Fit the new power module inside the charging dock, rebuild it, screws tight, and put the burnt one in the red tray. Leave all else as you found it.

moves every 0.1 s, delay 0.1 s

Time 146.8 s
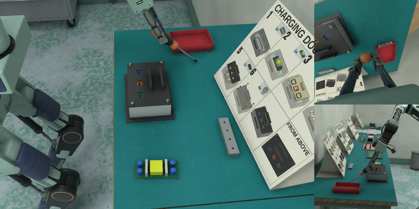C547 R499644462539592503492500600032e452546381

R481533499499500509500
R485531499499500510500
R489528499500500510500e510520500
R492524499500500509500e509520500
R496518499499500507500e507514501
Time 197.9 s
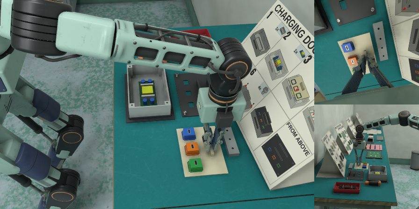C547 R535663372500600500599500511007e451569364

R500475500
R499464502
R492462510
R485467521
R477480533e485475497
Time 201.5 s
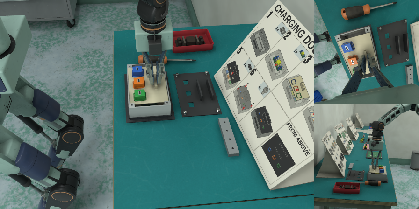C547 R498650422502600504599498511007e438540367

R501503500497501501500
R500504500497500501500
R500505500
R501505500499500501500
R501505501
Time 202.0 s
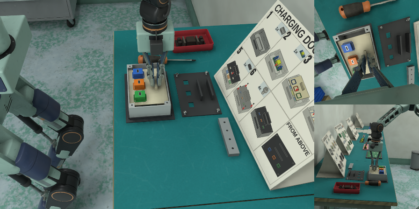C547 R498653423500600500599500511007e441540370

R500505501
R499505500
R499505500
R500504500
hold
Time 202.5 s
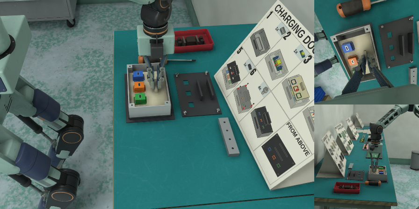C547 R498655423500600500599500510007e442541370

R500502500
hold
hold
R500500500
hold
hold
hold
R500500500500500500523
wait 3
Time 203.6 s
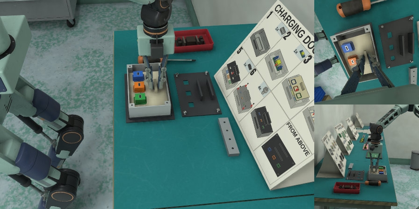C547 R498655423500600500599500510028e442541370

hold
hold
R500495500
R500480500
R503472501
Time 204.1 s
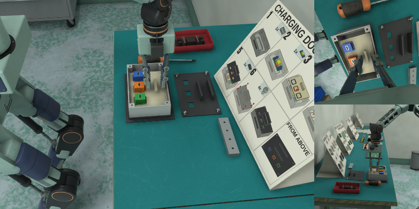C547 R498651423500600500599500510030e440539371

R509479501
R522493502500500500535
R542505504e526523510
R556511505e535533515
R561509505500499500500e536533522
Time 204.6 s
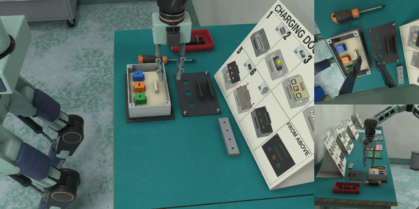C547 R515648424499600500599501510051e449546375

R557503505e531529525
R547500505e525524524
R533500503e517517519
R516500501
hold
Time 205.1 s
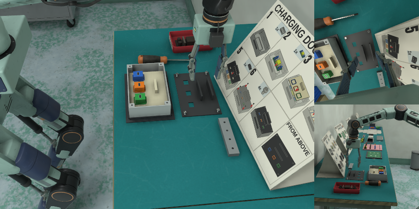C547 R536649427499600501599501511065e461558386

hold
hold
hold
R501509499
R502517499
